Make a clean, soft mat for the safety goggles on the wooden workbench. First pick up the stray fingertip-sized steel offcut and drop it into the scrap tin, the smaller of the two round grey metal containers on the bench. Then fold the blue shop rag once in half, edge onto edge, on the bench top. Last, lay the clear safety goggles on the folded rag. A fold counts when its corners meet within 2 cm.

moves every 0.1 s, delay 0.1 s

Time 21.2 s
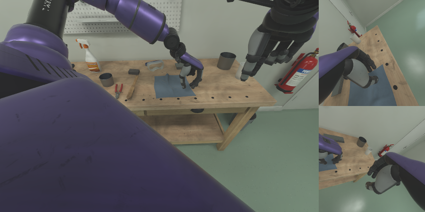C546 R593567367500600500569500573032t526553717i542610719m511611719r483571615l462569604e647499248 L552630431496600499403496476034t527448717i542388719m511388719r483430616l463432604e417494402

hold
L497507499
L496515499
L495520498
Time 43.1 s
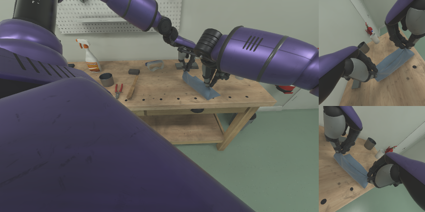C546 R579613413509599508574488567000t529578716i541601717m510594719r483575598l461573589e615537282 L551613461510599505408511462000t527428718i542410720m510411719r482425598l461426589e413487398

R522513509505502495500e502532501 L522510512504500494500
R521514508506502494500e501527501 L522510511505500493500
R519514507506502493500 L519510511505499493500
R517515506506501493500 L518513510505499492500
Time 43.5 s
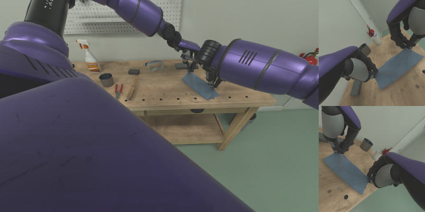C546 R588619417517598514574478563000t529578716i541601717m510594719r483575598l461573589e617544281 L561618466516598508409518463000t527428718i542410720m510411719r482425598l461426589e420492402

R517515506507501493500e500525500 L518514510506500491500
R517516506507501493500e501534499 L516515508506500490500
R515517505506500493500e499530500 L515516508506499490500
R513518504505500494500e497523500 L513517507505498492500
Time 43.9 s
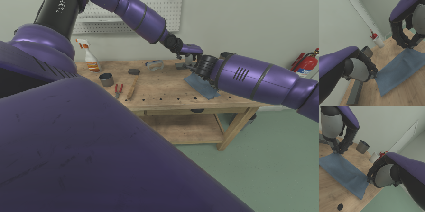C546 R597625421526594522572466560000t529578716i541601717m510594719r483575598l461573589e618552281 L570624471527595514412531465000t527428718i542410720m510411719r482425598l461426589e428496404

R509517503504500496500 L512517505504499494500
R503516500500500500500 L506517502502499498500
R498514499497500504500 L500516499500500503500
R498508500494500507500 L500510497498501507500
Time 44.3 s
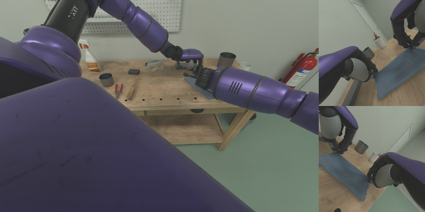C546 R601633423531592526570460559000t529578716i541601717m510594719r483575598l461573589e618558280 L575632474534592519415539465000t527428718i542410720m510411719r482425598l461426589e436500406

R500503500492500510500 L501505497495501510500
R500501500490500512500 L501501500493501513500e496543515
R500502501490500514500 L498502502493501515500e503545514
R500503501490500513500 L500501500493501514500
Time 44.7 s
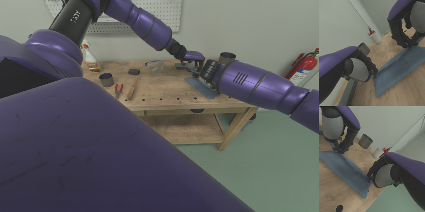C546 R600637423518597514575477562000t529578716i541601717m510594719r483575598l461573589e617558281 L575637474519598511409522464000t527428718i542410720m510411719r482425598l461426589e436507409

R501502500491500512500e483502508 L500503499493501512500
R500501500494500509500 L501501498495501508500
R499501499497500506500 L500501498498501505500
R498502498 L499501498500500502500
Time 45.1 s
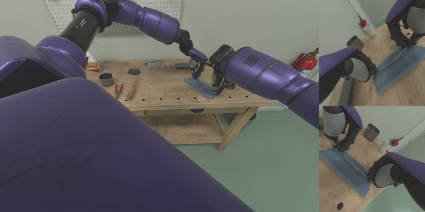C546 R600638423499600498577502564000t529578716i541601717m510594719r483575598l461573589e612556283 L574638473499600499406499465000t527428718i543410720m510411719r482425598l461426589e441516411

R498502498501500500500
L499500498
hold
L499500499500500500500
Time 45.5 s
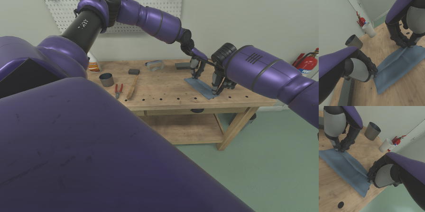C546 R599638423497600498577504564000t529578716i541601717m510594719r483575598l461573589e612556284 L574638473497600499406497465000t527428718i542410720m510411719r482425598l461426589e443516411

hold
hold
hold
hold
hold
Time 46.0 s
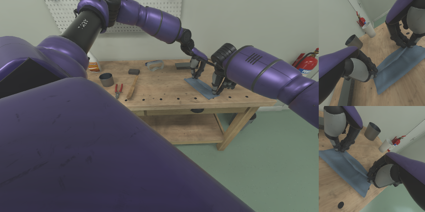C546 R599638423498600498577503564000t529578716i541601717m510594719r483575598l461573589e613556283 L574638473497600498406497465000t527428718i542410720m510411719r482425598l461426589e443516411

hold
hold
hold
R500499498
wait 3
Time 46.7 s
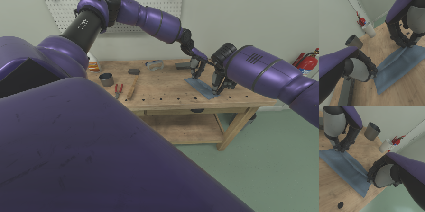C546 R600638423498600498577503564000t529578716i541601717m510594719r483575598l461573589e613556283 L574638473497600498406497465000t527428718i543410720m510411719r482425598l461426589e443516411

hold
R500499498
hold
hold
hold
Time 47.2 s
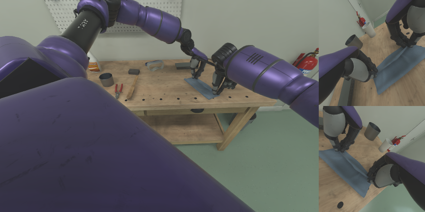C546 R600638422497600498577503564000t529578716i541601717m510594719r483575598l461573589e613556283 L574638473497600498406497465000t527428718i543410720m510411719r482425598l461426589e443516411

Lt502473490
R498501499t500510495i499498499m500494496r499499503l501499503 L499501498t501482493i497505497m500506496r500501503l501501502
R498503499t498491500i500505501m500507499r500497510l501498506 Lt500503498i499488501m501491499r500503510l501502504
R498503499t498476502i501510502m501516500l502496512 L499501499t499518500i500482501m501479500r500503509l502504512
Rt497473503i501510502m501518502r500498512l501498507 Lt499522501i500481501m500478501r500503512l501503507
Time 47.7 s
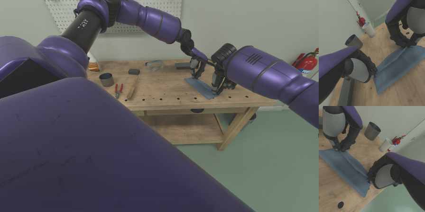C546 R600639423497600498577503564000t528575715i541603718m510597717r483572605l462571594e613557283 L574639473497600498406497465000t527428716i541404719m511406718r482428605l462428592e443516411

Ri501510502m501516502r500499508 Li500482500m500482501r500501508
Rt500494500i500507501m500511502r500498505l500500503 Lt500506500i500487499m500489501r500501505l500500503
Ri500506501m500508502r500500502l501499504 Li500492499r500500503
Rl501500503 Ll501500503
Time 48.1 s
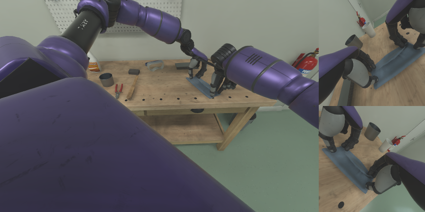C546 R599638423498600498577503564035t526552718i541612719m511614718r483570615l462569601e613557283 L574639473497600498406497465037t526448718i541384719m511385718r482430614l462431600e443516411

Rm500504502l501500502 Lt500497500i500494500m500494501l501501503
Rt500503499i500501500m500503501 Lt501489498i500502500m500501500r500499498l501501500
Rt500508499i500498500m500499500r500500497l500500498 Lt501481496i499508499m500506499r500500495l501499496
Rt501513497i500495499m500496499r500500495l501500496 Lt502477493i499513498m500511497r500500495
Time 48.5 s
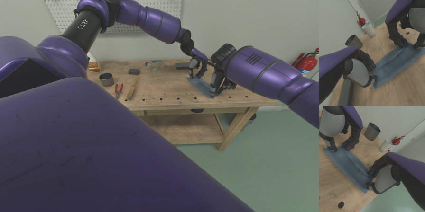C546 R599638423498600498577503564034t527553717i541613719m511614718r483571615l463569604e613557283 L574639473497600499406497465032t527441717i541382719m511385718r483429615l463432602e443516411

Rt501514496i499493498m500494498r500500495l501501496 Lt501485495r500500495l501499496
Rt499492502i500501501m500499502r500500503l500500503 Lt499519504i501500502m500497503r500500504l500500503
Rt499487503m500502503r500500504l500500503 Li501496503r500500504l500501503
Ri501505502r500500504l500500503 Li501495503m500494504
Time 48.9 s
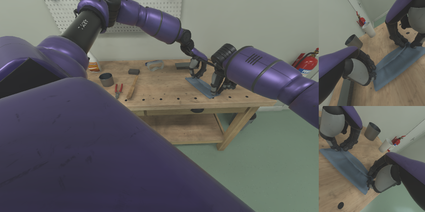C546 R600638423498600498577503564024t527559716i541609718m511609718r483570614l463569602e613557283 L574639473497600498406497465019t527437715i541391718m511392717r483430613l462431600e443516411

Ri501504501m500503502l501499501 Li501497501m500495502r500500502l500500503
Rm500503502 Li501498501m500496502l501500503
Rm500504502 Ll501501502
Ri501503501 Lm501496502
Rm500505501 Li500499500
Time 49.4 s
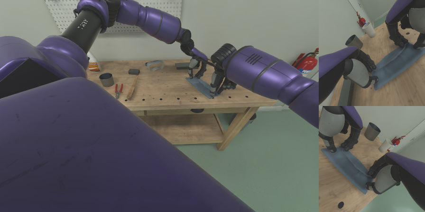C546 R599638423498600498577503564033t526552717i542612720m511610719r483570616l463568604e613557283 L574638473497600499406497465034t527448718i542388720m511388719r483430616l463432604e443516412

Rm500505502
Ri500502500 Li500499499
hold
R500500499m501504502 L500498499m500496501
R500493499 L500492499i499501500
R499486499 L500485499
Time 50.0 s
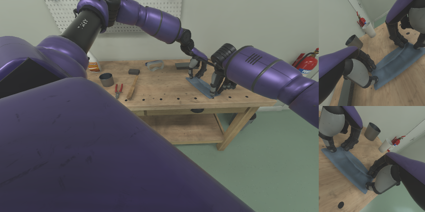C546 R599638423498600498577503564034t526552718i542613720m511612719r483570616l463568604e613556283 L574638473497600499406497465035t527448718i542387719m511387720r483430616l463432604e443515411

R499479498i500498500 L499478498i500501500m500501500
R498476498m499498499 L499474498m500503499
R499476498m499497498 L499475499
R499479499 L499479499
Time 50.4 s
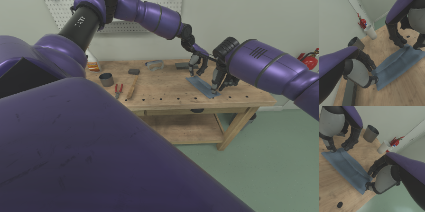C546 R599630423498600498577503564036t526552718i542612720m511615721r483570616l463568604e613552283 L574630473497600499406497465035t526448718i542388719m511386720r483430616l463432604e441512410

R500482499 L499483499
R499487499 L499487499
R499493498 L499493499
L499498499
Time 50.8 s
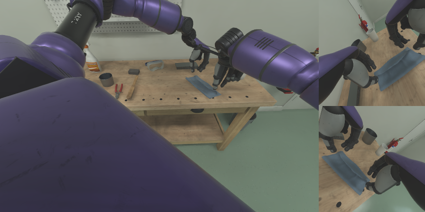C546 R599623423498600498577503564034t526552718i542612720m511613719r483570616l463568604e613548283 L574623473497600499406497465034t526448718i542388719m511387719r483430616l463432604e440509409

hold
hold
R505498497501497499500
R512497496503494497500
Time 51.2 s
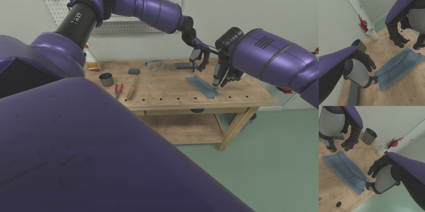C546 R599623423497600498577503564034t526552718i542612720m511613719r483570616l463568604e613548283 L574623473497600498406497465034t526448718i542388719m511387719r483430616l463432604e440509409

R521497495505491495500
R525497494506489495500
R528497494507487495500e537513479
R530498494507487495500
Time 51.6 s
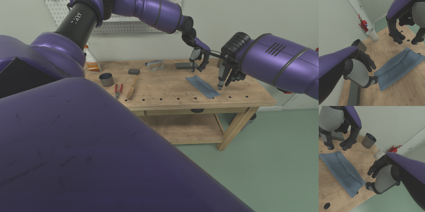C546 R608622422505600505568493573034t526552718i542612720m511612719r483570616l463568604e626547277 L574623473497600498406496465034t526448718i542388719m511387719r483430616l463432604e440509409

R530501493507487496500
R530503493508487497500
R530505493509487497500
R531507492509487497500
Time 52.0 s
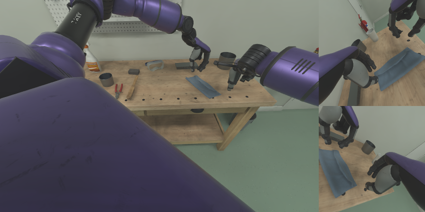C546 R621622420512598518551478583034t526552718i542612720m511612719r483570616l463568604e644550264 L574623473497600498406496465034t526448718i542388719m511387719r483430616l463432604e440509409

R531509492509487497500
R531511493509487498500
R529512493509487499500
R528511493508489500500
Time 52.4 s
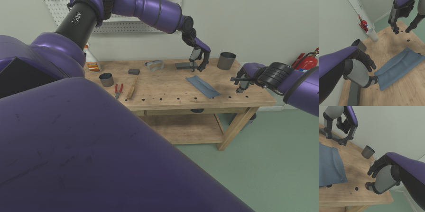C546 R634625419514593533531464588034t526552718i542612720m511612719r483570616l463568604e659556249 L574623473497600498406497465034t526448718i542388719m511387719r483430616l463432604e440509409

R521509494507491500500
R514505496505494500500
R506503497
hold
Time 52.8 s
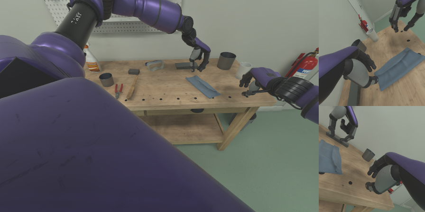C546 R643629417509590543517456588034t526552718i542612720m511612719r483570616l463568604e666562238 L574623473497600499406497465034t526448718i542388719m511387719r483430616l463432604e439509409

R499499499501501500500
hold
R499500499500500500500
hold
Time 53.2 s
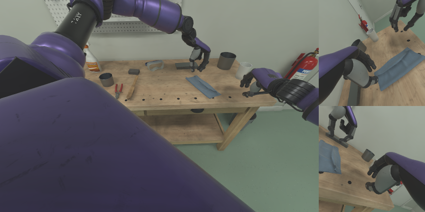C546 R644629417509589545518454587034t526552718i542612720m511612719r483570616l463568604e666563237 L574623473497600498406497465034t526448718i542388719m511387719r483430616l463432604e440509409

hold
R491497500498503500500
R484494501496507501500
R474491503494511501500
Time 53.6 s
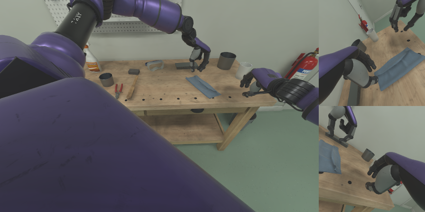C546 R643629418509590544519455587034t526552718i542612720m511612719r483570616l463568604e666563238 L574623473497600498406497465034t526448718i542388719m511387719r483430616l463432604e439509410

R469490504492514501500
R466489505490515502500
R466490505490515502500
R466492505490515503500
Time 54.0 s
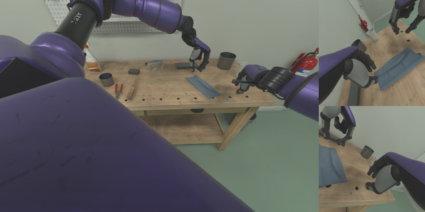C546 R632626419512594533538465586034t526552718i542612720m511612719r483570616l463568604e657558250 L574623473497600498406497465034t526448718i542388719m511387719r483430616l463432604e440509409

R467495504490515503500
R467499504491514503500
R467501505492514503500 L499500500
R468503504492515504500 L498505501501502498500
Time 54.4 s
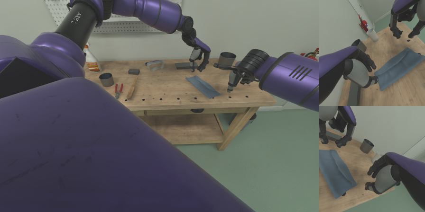C546 R619625420511598517559480578034t526552718i542612720m511612719r483570616l463568604e641553266 L574623473497600499406497465034t526448718i542388719m511387719r483430616l463432604e440509409

R468505504493515505500e444508535 L498511503502505496500
R470508503494513504500 L497517504502505496500
R474512502496511503500 L498519503501504497500
R484516501498507501500 L499519501e515524505
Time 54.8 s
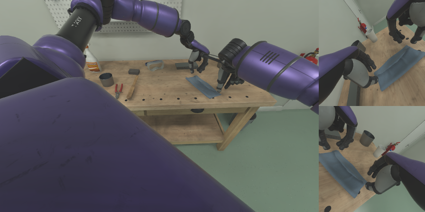C546 R605628421504600504576495565034t526552718i542612720m511612719r483570616l463568604e621554279 L574627475501600501405501470034t526448718i542388719m511387719r483430616l463432604e437515411

R492519499499503500500 L499518500500500499500e521516503
R497518498 L500515498e522512502
R499515498 L499512498e521512502
R499511498 L498509499e519511501
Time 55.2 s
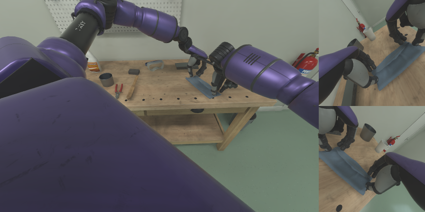C546 R601636422502600500581498559034t526552718i542612720m511612719r483570616l463568604e613557283 L574636475502600500404502472034t527448718i542388719m511387719r483430616l463432604e439518412

R499507498501500500500 L499506499e519511501
hold
hold
L499502499
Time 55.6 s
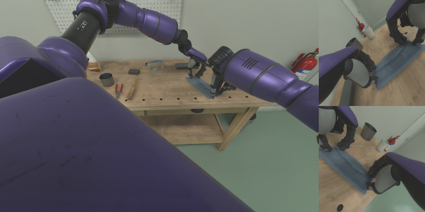C546 R601638422502600502580497559033t526553717i542612720m511612719r483570616l463568604e613559283 L574639476503600501404503472034t526448717i542388719m511387719r483430616l463432604e441517412

R500504499
Rt500494501i500505500m500504500 Lt500506501i500496500m500496500
R499504498500501500500t501483501i499515499m500513500 L498502498t500516500i500487500m500487500
R497504497t501472500i499526499m500520500 L496502498500499501500t500527500i500480500m500480500
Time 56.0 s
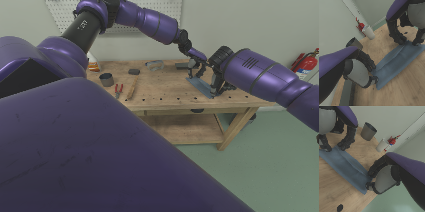C546 R601638422502600501580498559037t526551717i542615720m511615719r483570616l463568604e613559283 L574639476502600501404502472038t526449717i542385719m511385719r483430616l463432604e441517412

R495504496499501500500t501471500i499524499 L494502498t501528500
R494504496500501500500t501477500i500507500 L495501497500499500500t501522500
R495503497500501500500t499486500i501496501 L495501497500498500500
R496503497500501499500t499499500i501501501 L495501497t499506500
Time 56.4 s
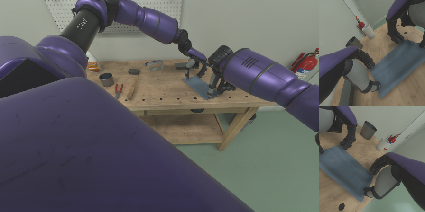C546 R600639421500600501582499558086t527523717i541637719m511633719r483570616l463568604e613559283 L573639475501600500405501470085t527478717i542367719m511367719r483430616l463432604e441515411

R496503497500501499500t499515500i500501500m500497499r500500497l500501498 L495501497500499500500t499500500i500501500m500501500
R495503496501501499500t500526498i499497499m500493498r500500495l501501496 L495501498t500486500i499504500m499504499r500499497l500499498
R496503496501501499500t501532496i499490499m500489498r500500495l501501495 L495501498500499499500t500477499i499508499m499508498r500500495l501499495
R497503497500502499500r500500495l501501496 L496501497t501471497i499511498m499511497r500500495
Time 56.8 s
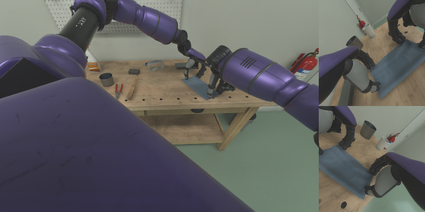C546 R598639420500600501583499556065t527540716i541634719m511628717r483570612l463569601e612559284 L572639474501600500405501468077t527473717i541370719m511370719r483429614l463431603e441513411

R497502498t499484503i501501501m500507502r499500504l500500503 L496501497501499500500t500501501i500496500m500496501r500500503l500501503
R495501497500501500500t498472504r499500504l500498504 L495501498501498500500t499513502r500500504l500500503
R494501496500501500500t499470504i501504501r500500504l500498504 L496500497t498519503i501492501l500500503
R495503497t500480501i500501500r500500502l500500502 L496501497500499500500t499513501
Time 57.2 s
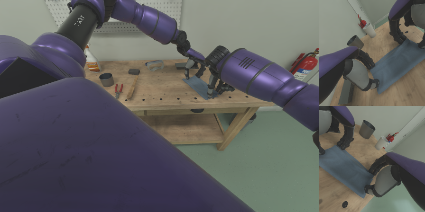C546 R597638420501600501584499554073t526533717i542633720m511632719r482570614l463568602e611559284 L570639474501600501406501466071t526465717i541368719m511368719r483430615l463431603e439511410

L496502498
Ri500499500 Lt501506500
Rt501497501
Rt501500501 Lt501502500
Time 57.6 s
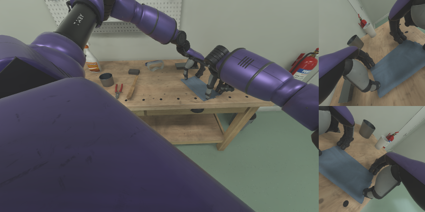C546 R597638420500600500584500554086t526521718i542633720m511633719r483570616l462568604e610559284 L569639473501600501406501465080t525473718i542368719m511368719r483430615l463431604e439510410

Rt501503500 Lt501501500
R498501498501500498500t501504500 L498499499500500498500t501500500
R498495498502500496500t501505500 L498493499501500496500t501499500
R497492498503500496500t501507500 L497491498502500496500
R496494497502500497500t500506500 L496493496t500497500
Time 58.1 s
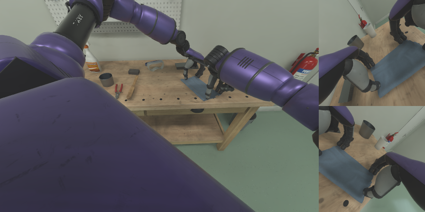C546 R596638419502600501584498554082t526524718i542633720m511633719r483570616l462568604e611558284 L569638473503600501406503466080t526473718i542368719m511367719r483430615l463431604e437510410

R495497496 L495496495500500499500t500497500
R493500496t500502499 L493500495t500497500
R491500496 L490501496
R490499494 L490498495
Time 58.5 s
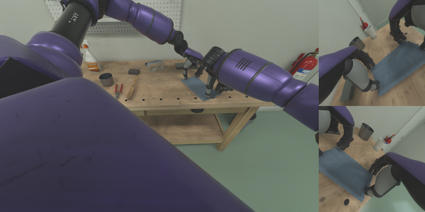C546 R595636418505600503584494554076t527530718i542633720m511633719r483570616l462568604e612558284 L567637472505600502406505465077t527470718i542368719m511367719r483430615l463431604e433508409

R490498493 L491497494
R490498494 L491498494
R491499495 L491500494
R492500496 L492500495
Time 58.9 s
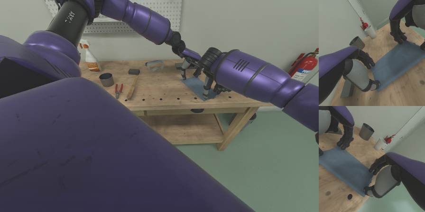C546 R591636417505600504584494554076t527531717i542633720m511633719r483570616l462568604e612557284 L564636470506600502406506466076t527469718i542368719m511367719r483430615l463431604e430507409

R494499497 L495498497
hold
hold
hold
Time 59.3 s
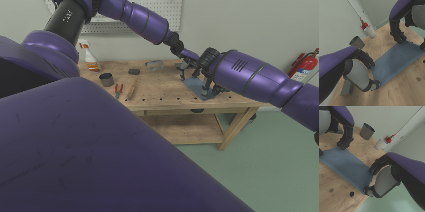C546 R589636416505600503584494554076t527531717i542633720m511633719r483570616l462568604e611557284 L561637469505600502406506465076t527469718i542368719m511367719r483430615l463431604e428506409

hold
R499495498t500504500i500494500m500495500 L500493499t500495500i500504500m500505500
R500490499t500511500i500487500m500488500e494504502 L501488499t500488500i500511500m500512500
R503488501499500501500t499511500i500487500m500488500 L504487500500501501500t500488500i500511500m500512500
